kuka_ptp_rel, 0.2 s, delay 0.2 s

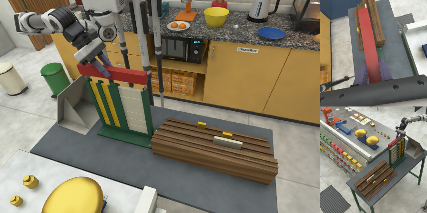R joints 43 108 -68 112 -56 69 -16, 630 249 380, 0 56 -83, 100 0 0, 26. Torso joints 685. Base. Camera 1144 651 803, -65 -26 -71, -32 95 -6

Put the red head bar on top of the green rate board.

PTP_REL {A1 -0.06, A2 -0.09, A3 -0.19, A4 0.07, A5 -0.16, A6 -0.14, A7 0.01}
GRIP(0.0)
